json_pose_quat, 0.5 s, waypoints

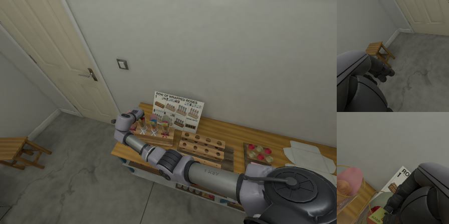R 693 -287 324, 10 -18 -98, 52 -83 21, 0, tips 15 38 124, 21 52 126, 5 52 125, -11 41 61, -27 39 55. L 476 359 333, 0 0 -100, -100 0 0, 96, tips 15 12 123, 26 -105 124, 5 -106 125, -16 -106 122, -40 -102 103. Base. Head -48 52. Camera 210 -56 1024, 41 -46 -79, -74 -67 0
{"right": {"position": [0.693, -0.287, 0.324], "rotation": [0.102, 0.956, 0.276, 0.021], "gripper": 0.000, "thumb": [0.015, 0.038, 0.124], "index": [0.021, 0.052, 0.126], "middle": [0.005, 0.052, 0.125], "ring": [-0.011, 0.041, 0.061], "little": [-0.027, 0.039, 0.055]}, "left": {"position": [0.476, 0.359, 0.333], "rotation": [0.000, 0.707, -0.707, 0.000], "gripper": 0.096, "thumb": [0.015, 0.012, 0.123], "index": [0.026, -0.105, 0.124], "middle": [0.005, -0.106, 0.125], "ring": [-0.016, -0.106, 0.122], "little": [-0.040, -0.102, 0.103]}, "base": [0.000, 0.000, 0.000], "head": [-0.839, 0.908]}

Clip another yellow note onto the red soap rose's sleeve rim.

{"right": {"position": [0.695, -0.288, 0.316], "thumb": [0.015, 0.042, 0.123], "index": [0.021, 0.049, 0.125], "middle": [0.005, 0.050, 0.125], "little": [-0.027, 0.038, 0.056]}, "left": {"position": [0.475, 0.358, 0.334]}}
